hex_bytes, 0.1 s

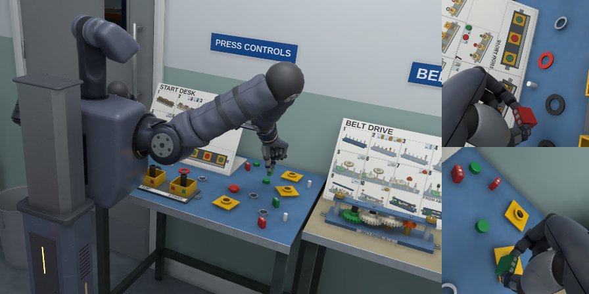R 225 595 1311, 13 99 -7, 47 0 88, 10, tips 15 30 124, 15 64 125, 6 45 63, -10 43 56, -22 42 51. L -229 578 1437, -7 97 21, -94 0 -33, 10, tips 17 -29 124, 16 -63 125, 6 -45 62, -10 -42 56, -22 -41 51. Camera 700, 3 38 93, 100 -8 0

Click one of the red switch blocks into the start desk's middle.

7FD8017E2800800800FFF800800800800800800800800800800800800800800800800800800800800800FFF800800800800800800800800800800800800800800800
